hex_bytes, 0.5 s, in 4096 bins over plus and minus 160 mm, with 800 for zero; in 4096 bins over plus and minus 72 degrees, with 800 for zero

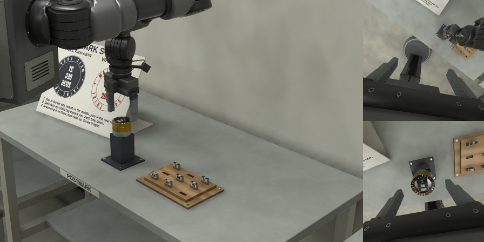R -172 723 1717, 0 100 1, 71 0 -70, 95. L -353 380 1694, 0 100 0, 92 0 -38, 110. Camera 890, 1 40 92, 100 -1 0

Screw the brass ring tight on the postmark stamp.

83B884522800802800077800801800800800800000
